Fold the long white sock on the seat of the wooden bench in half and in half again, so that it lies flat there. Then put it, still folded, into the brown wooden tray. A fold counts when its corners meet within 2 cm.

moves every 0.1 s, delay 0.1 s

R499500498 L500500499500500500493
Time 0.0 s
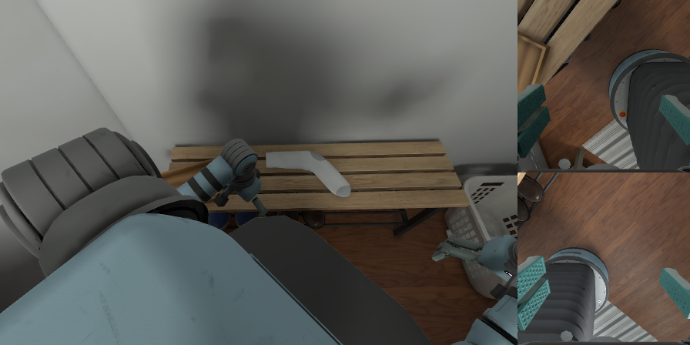C559 R612648270500600500572500431120e571609227 L490670322500600500572500431120e443619281

L505496511502499499500
L514488528504497498486
L519483539506496497500
L521483541507496497491
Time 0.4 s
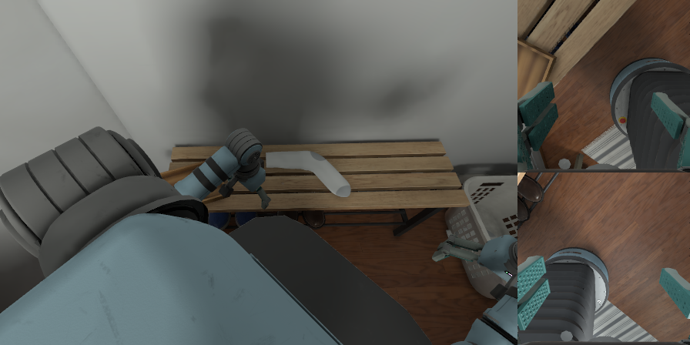C559 R612648270500600500572500431120e571609227 L494667330502600503574501433105e446619286

L521483541507496497500
L521482540507496497492
L520481541507496497500
L520481542507496497492
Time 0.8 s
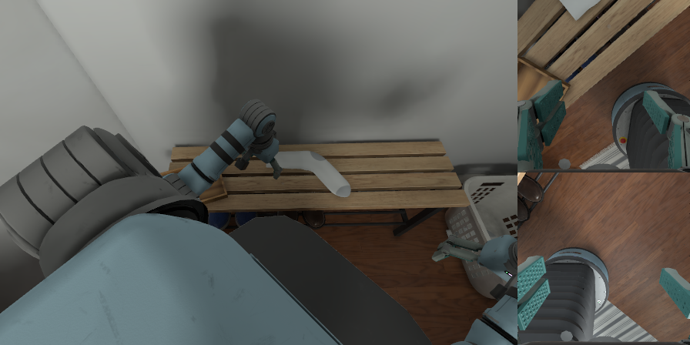C559 R612648270500600500573500431120e571609227 L503659349505599512578503438090e456617297

L521481542508496497500
L521481541508496497492
L521481541508496496500
L521481541508495496492
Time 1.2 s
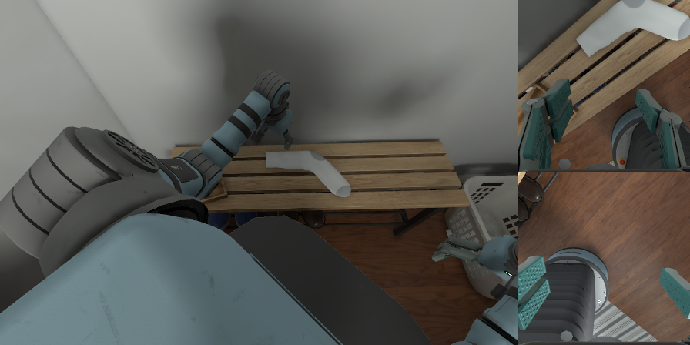C560 R612648270500600500573500431120e571609227 L513652368508597521582505443075e467611308

L521481540508495497500
L521481540508496497492
L520480540508496497500
L519480538508496496500
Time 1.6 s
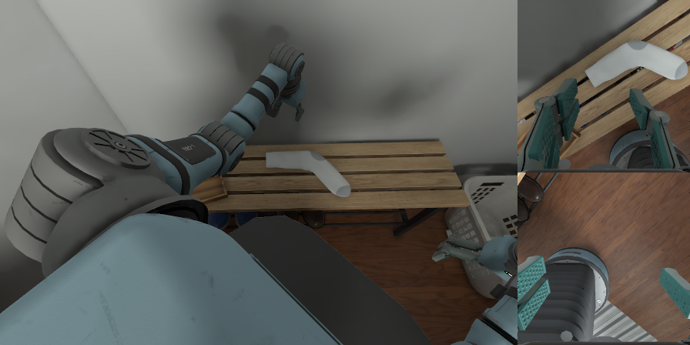C560 R612648270500600500572500431120e571609227 L522644387511595530586506449060e479602318

L514484527507497497500
L506491510
hold
L498500497
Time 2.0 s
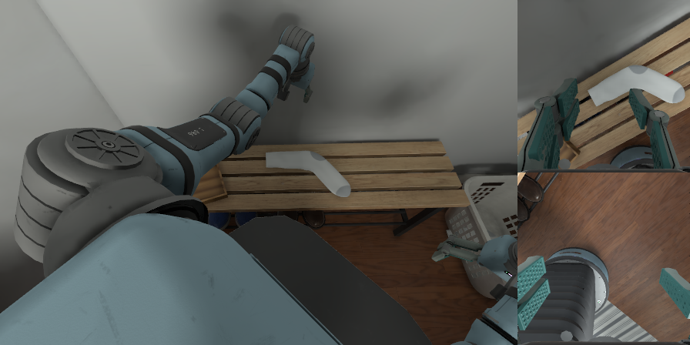C560 R612648270500600500573500431120e570609227 L527639397512592536588507453060e486592323

hold
hold
R499502499 L498501497
R499505498e505499505 L498503497e507496503
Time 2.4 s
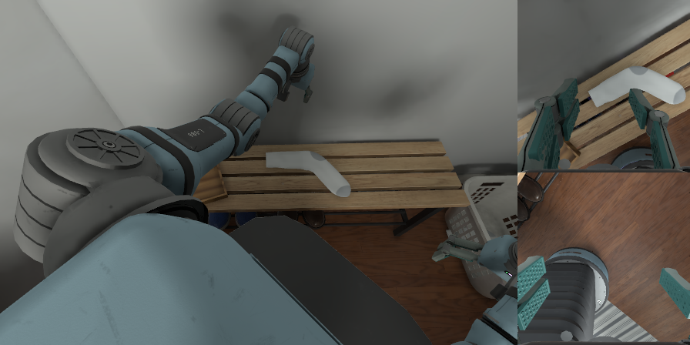C560 R612648270500600500572500431120e571609227 L527639397512592537588507453060e486593323

R499508498e505503505 L499507497e508500503
R499512498e505508505 L499512497e508504503
R500516499e505511505 L499515497e508508503
R500520499e505514505 L498518497e507511503
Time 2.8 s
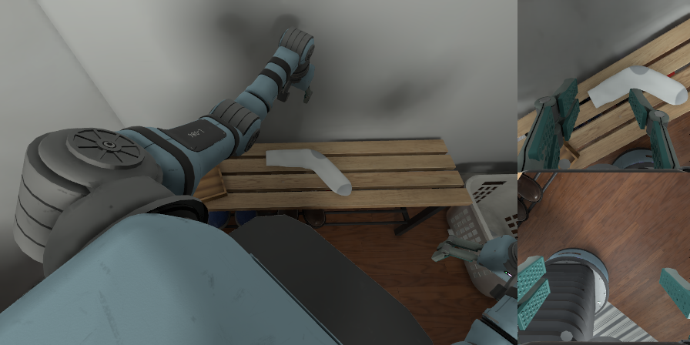C559 R612648270500600500572500431120e571608227 L527639397512592537588507453060e486592323

R499523498e505516505 L498522497e507513503
R499526498e504517504 L498525498e508513503
R499526499e504517504 L499525497e508513503
R499521499e504516505 L499521497e508512503
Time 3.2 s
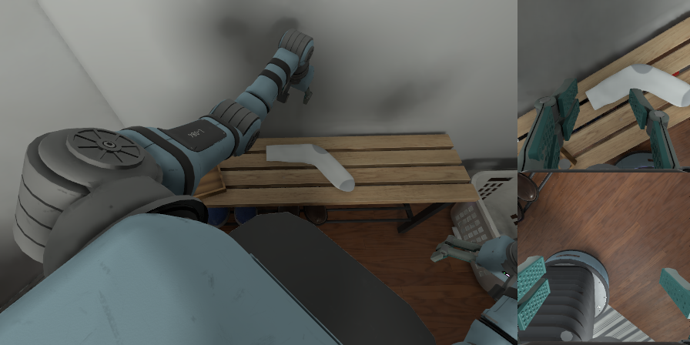C560 R612650270500600499572500431120e571608227 L527641397512592537588507453060e486592323

R499520498e505516505 L498519497e507513503
R499521498e505516504 L498520497e507513503
R499521498e505516505 L498520497e507513503
R500520499e505516505 L499519497e507513503
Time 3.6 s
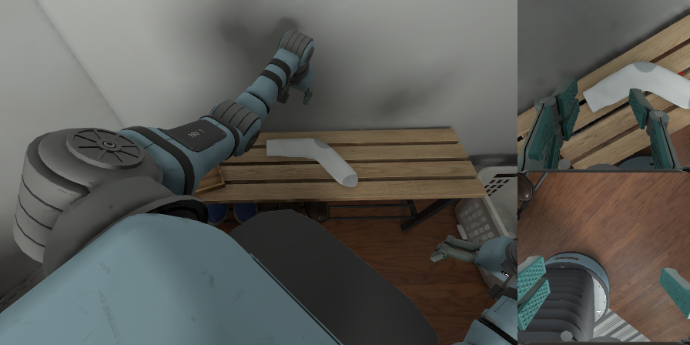C559 R612650270500600500572500431120e571608227 L527641397512592537588507453060e487592323

R500521499e505516505 L499520497e507513503
R499523499e504517504 L498522497e507513503
R499521499e504516504 L498521498e507513503
R499521498e504516504 L499520498e507513503
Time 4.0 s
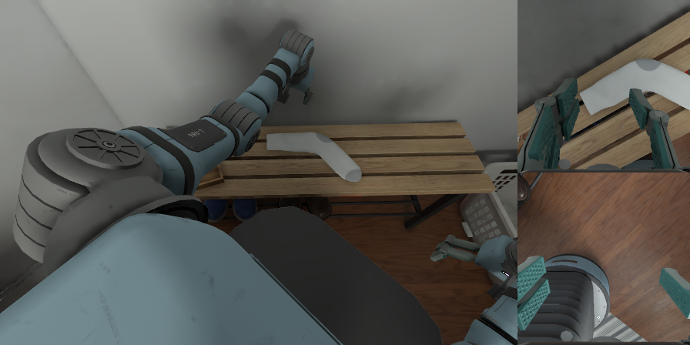C560 R612650270500600500572500431120e571608227 L527641397512592537588507453060e487592323

R499522498e504517504 L499521497e507514503
R499521499e504517504 L499520497e507514503
R499522499e504517504 L498521497e506514503
R500521499e504516504 L498520497e506514503
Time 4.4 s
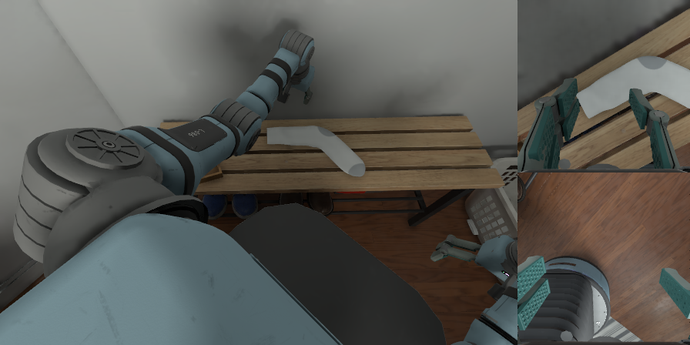C559 R612649270500600500572500431120e571608227 L528641398512592537588507453060e487592324

R500520499e504516504 L499520498e507513503
R499522498e504518504 L499521498e507514503
R499523498e503518503 L499522497e506515502
R499522499e504517504 L498521497e506514502
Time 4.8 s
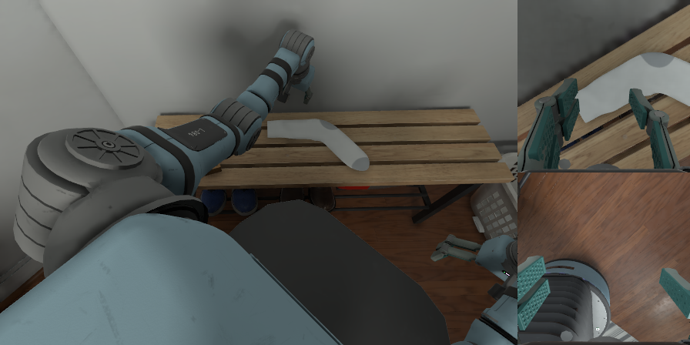C560 R612649270500600500573500431120e571608227 L528641398512592537588507453060e487591324

R499520499e504516504 L499519498e506513503
R499520499e504517504 L499519498e506514503
R500521499e504517504 L499520497e506515502
R500522499e504518503 L498521497e506515502
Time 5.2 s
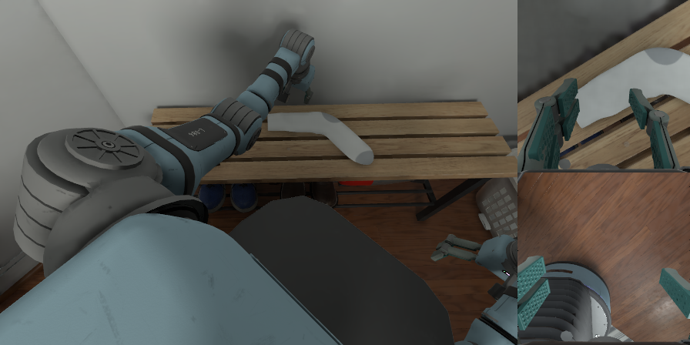C559 R612649271500600500572500431120e571608227 L528640398512592537588507453060e487591324

R499522499e503517503 L498522498e506515502
R499520499e503516503 L499520498e506514502
R499518498e504516504 L499516498e506513502
R500514498e505515504 L499513497e505513503
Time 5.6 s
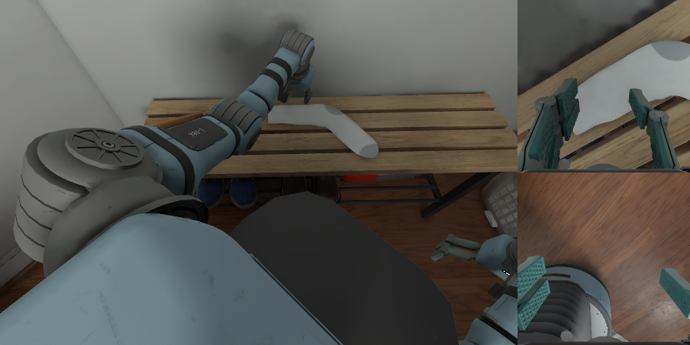C560 R612649271500600500572500431120e571608227 L528640398512592537588507453060e487591324

R500509499e504509504 L499509498e505507502
R499506499 L498505498
R499503499
hold
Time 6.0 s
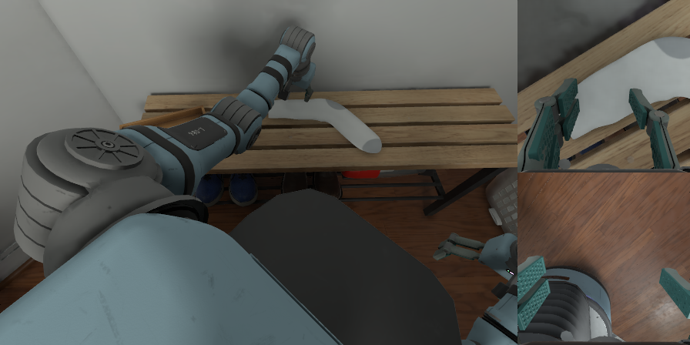C560 R612648271500600500573500431120e572609228 L528639398512592537588507453060e487592324

hold
L500514497500501500500
L500526496
L499526496
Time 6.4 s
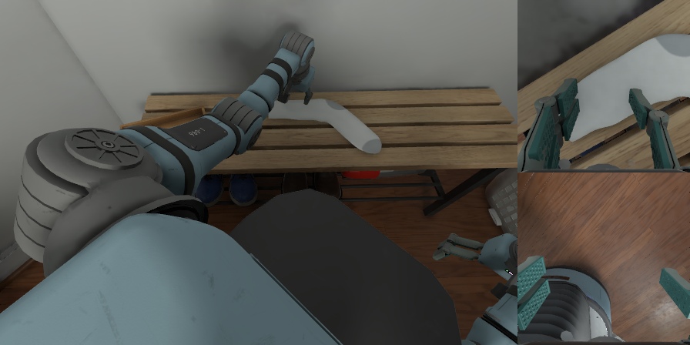C559 R612648271500600500572500431120e572609228 L528643398513592537587507452060e488592324

L499519496
L499515496
L499513496
L498508496
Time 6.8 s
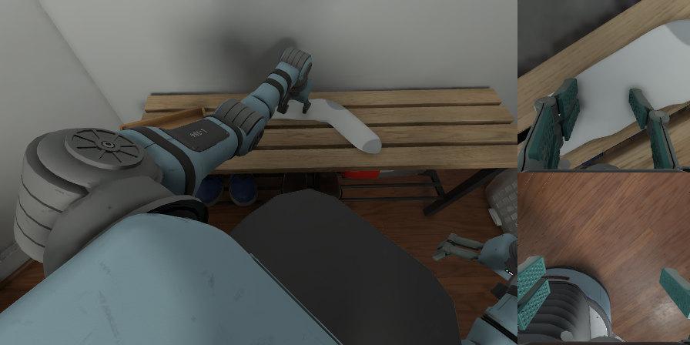C559 R612648271500600500573500431120e572609228 L528652398513592537587507452060e489592323

L498506496500501500500
hold
hold
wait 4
L491506487500497500500
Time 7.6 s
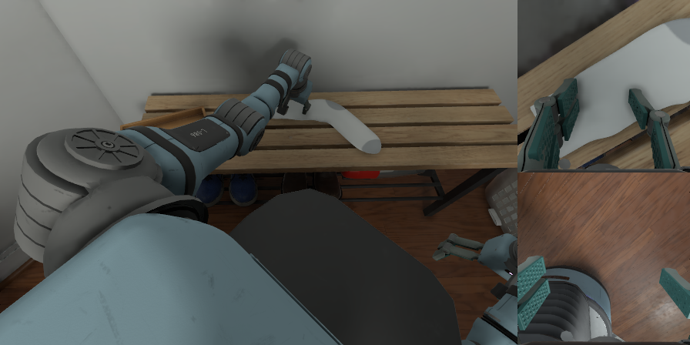C559 R612648271500600500572500431120e572609228 L528652398513592537587508451061e489592324

L484506478500493500500
L481506473499492500500
L481506474499492500500
L480506474499492500500
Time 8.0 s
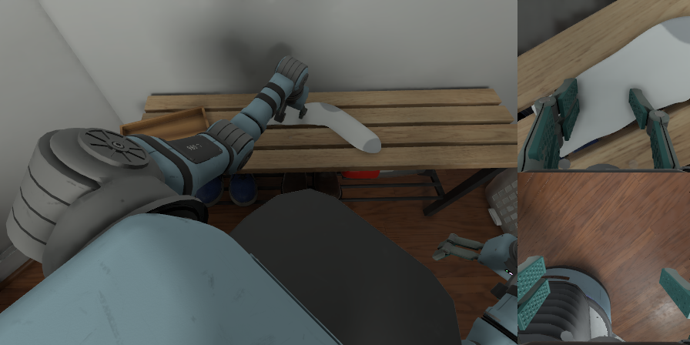C559 R612648271500600500572500431120e572609228 L524651391510591539590508458060e482602318

L481506474498493500500
L481506474498493500500
L481506474498492501500
L481505474498492501500
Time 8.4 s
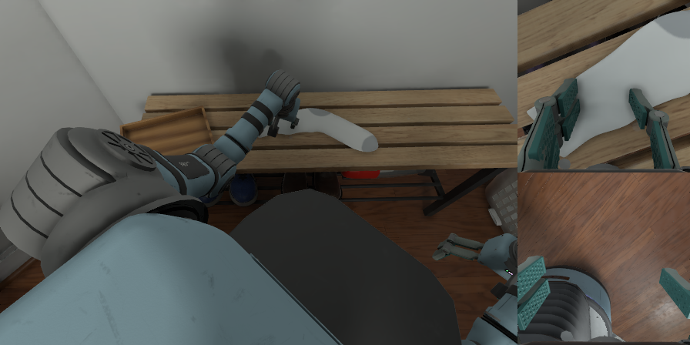C559 R612648271500600500573500431120e572609228 L516652380507591541595507468060e474610310

L481505474498492500500
L481505475498491500500
L481505475498491500500
L481505474498492499500
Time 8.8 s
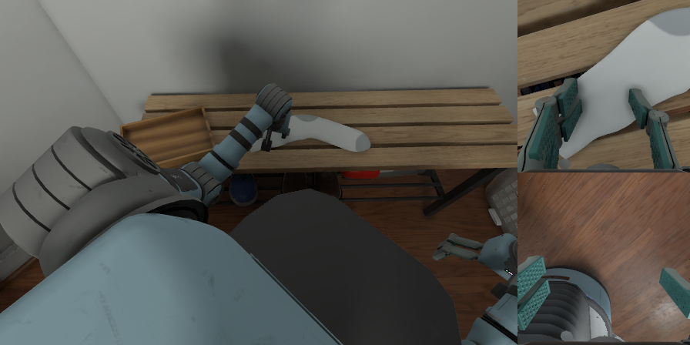C559 R612648271500600500573500431120e572609228 L509652369502591541598507480059e466615303

L482502476499493498500
L488493484499495498500
L496483494498498498500
L505479500495499497500
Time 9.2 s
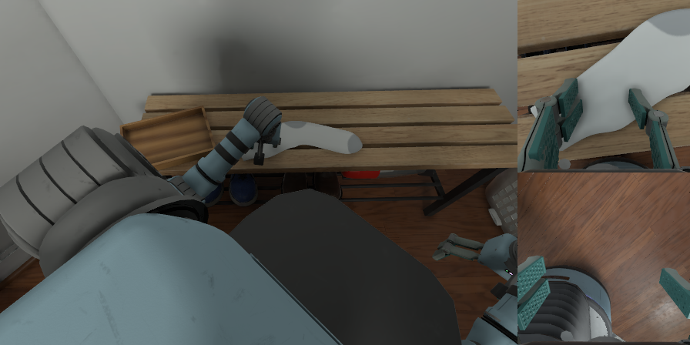C559 R612648271500600500572500431120e572609228 L502650360501591541599504489059e459618297

L513479501492499496505
L520481502489500495500
L525482501486500494507
L527482501485500493500
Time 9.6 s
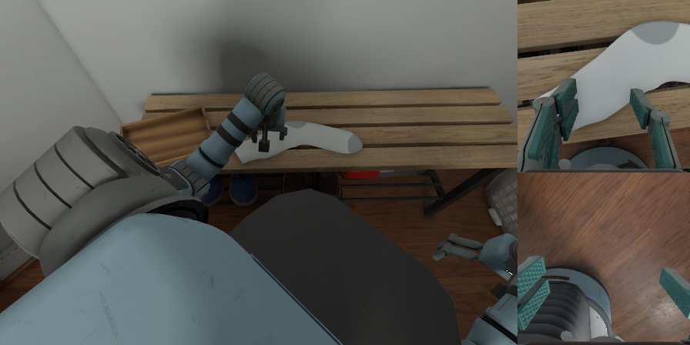C559 R612648271500600500572500431120e572609228 L508641361506595531599497490065e463613306

L527482501485500492503
L527482501485501491500
L525483501486501491500
L515489500492501494500
